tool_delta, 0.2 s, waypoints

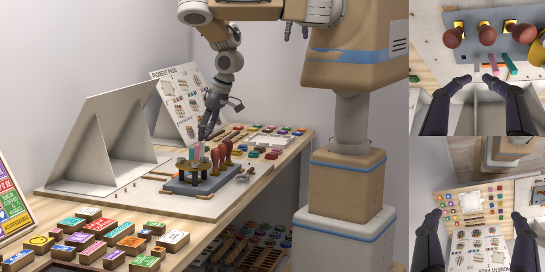R 318 139 2069, 0 100 0, -56 0 -83, 126, tips 0 -74 146, 0 74 147. L 2 408 1716, -30 94 14, -40 1 -92, 18, tips 0 18 146, 0 -17 146. Base. Camera 540, 0 23 97, 100 -1 0

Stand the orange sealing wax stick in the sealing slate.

R500500500 L498500494500500499501t500501500i500500500 B500500500
